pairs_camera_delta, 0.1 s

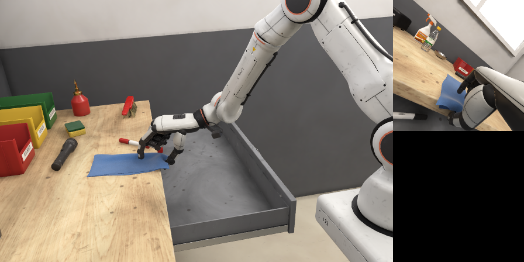R -140 92 1053, -45 82 35, -89 -40 -20, 38, tips 21 25 177, 21 107 178, 9 62 105, -14 57 93, -30 55 84. Camera 669, -6 -91 -40

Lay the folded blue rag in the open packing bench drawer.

position x=+2 y=-3 z=-1 rotation rx=-0.1 ry=+0.0 rz=+0.0 grip=-7 thumb thumb_x=+0 thumb_y=+4 thumb_z=+0 index index_x=+0 index_y=-4 index_z=+0 middle middle_x=+0 middle_y=+0 middle_z=+1 ring ring_x=+0 ring_y=+0 ring_z=+1 little little_x=+0 little_y=+0 little_z=+1
